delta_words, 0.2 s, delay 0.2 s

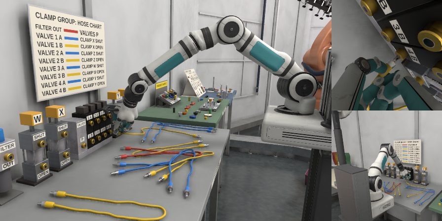R -208 333 1074, -38 88 29, 35 -15 92, 14, tips 0 -13 143, -20 7 93, 12 16 147, -6 10 148, 12 4 124. Base. Camera 393, 0 22 98, 100 -1 0

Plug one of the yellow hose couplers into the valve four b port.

R left 6 away 2 close 14t500508495i500500501m501501500r505485492l500500500
